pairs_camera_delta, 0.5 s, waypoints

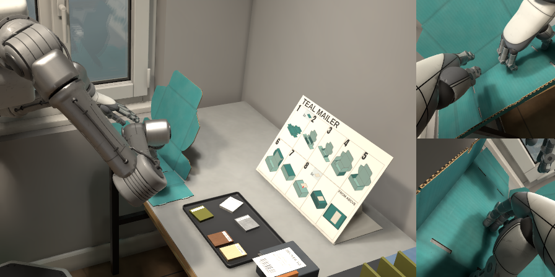R -185 90 1867, 13 78 61, -43 -51 74, 77, tips 11 3 133, 24 97 135, 6 97 135, -11 98 131. L -337 -26 1854, -9 87 48, -85 18 -49, 40, tips 30 -104 102, 29 -155 105, 5 -165 110, -19 -156 105. Base. Camera 1775, 8 -87 -50

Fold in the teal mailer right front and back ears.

R: position x=-1 y=+11 z=+4 rotation rx=+0.6 ry=-0.6 rz=+0.7 grip=-2 thumb thumb_x=+0 thumb_y=+2 thumb_z=+0 index index_x=+1 index_y=+0 index_z=+0 middle middle_x=+0 middle_y=-1 middle_z=+0 ring ring_x=+0 ring_y=+0 ring_z=+0 | L: position x=+15 y=-19 z=+22 rotation rx=+0.0 ry=+4.0 rz=+1.1 grip=-1 thumb thumb_x=+0 thumb_y=+0 thumb_z=+0 middle middle_x=+0 middle_y=+0 middle_z=+0 | base forward=+0 left=+0 turn_left=+0.0
